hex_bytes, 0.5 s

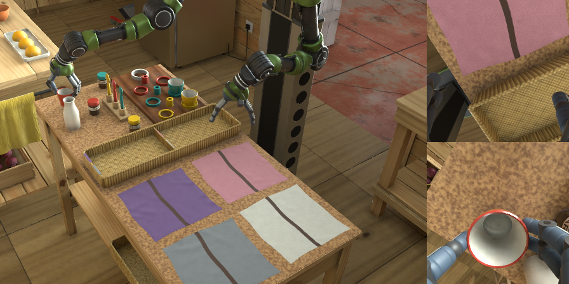R -556 1109 1721, 0 100 0, 98 0 -17, 57, tips 0 -38 145, 12 35 146, -12 36 147. L 106 1057 1495, -5 100 -2, -100 -5 -8, 126, tips 0 75 145, 12 -74 147, -12 -74 147. Base. Camera 1183, 2 61 79, 100 -3 0

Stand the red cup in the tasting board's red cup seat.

9288735C6800800800AB58008008008007EB8098007E47FD800800800800800800000800800800800800800800800800800800800
